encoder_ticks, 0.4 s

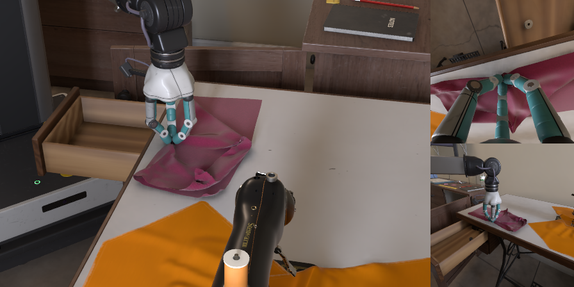R joints -1 218 219 0 -90 -89, 928 18 777, 1 0 -100, 0 100 0, 3, tips 0 -8 148, 8 6 147, -9 6 147. Torso joints 543. Camera 1883 -502 1458, -71 46 -54, 54 84 0
2035,218,219,2047,1028,1037,3,0,-8,148,8,6,147,-9,6,147,543

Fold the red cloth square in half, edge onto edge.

2035,218,219,2047,1028,1037,0,0,0,144,1,1,144,-1,1,144,570
